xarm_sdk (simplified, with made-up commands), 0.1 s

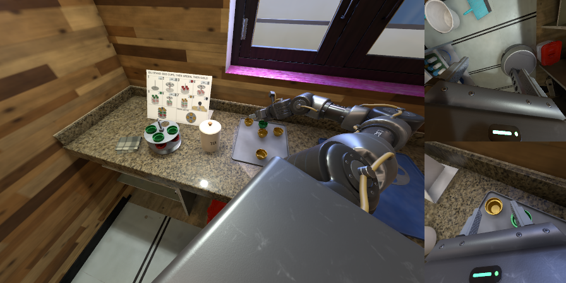R 425 -702 106, 70 -27 -67, -36 -93 0, 64. L 337 458 242, 0 0 -100, 0 -100 0, 110. Base. Head -43 47. Camera 108 -55 602, 50 -47 -73, -68 -73 0
right.set_servo_cartesian([424.6, -701.5, 106.3, 179.8, -48.2, -20.7])
right.set_gripper_position(497)
left.set_servo_cartesian([337.3, 458.1, 241.9, 180.0, 0.0, 0.0])
left.set_gripper_position(850)
base.move(0.0, 0.0, 0.0)
head.move(-43.1, 46.9)

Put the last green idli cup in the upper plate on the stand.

right.set_servo_cartesian([401.6, -735.2, 83.0, 179.7, -49.5, -19.8])
left.set_servo_cartesian([337.6, 458.4, 241.7, 180.0, 0.0, 0.0])
head.move(-42.9, 47.0)
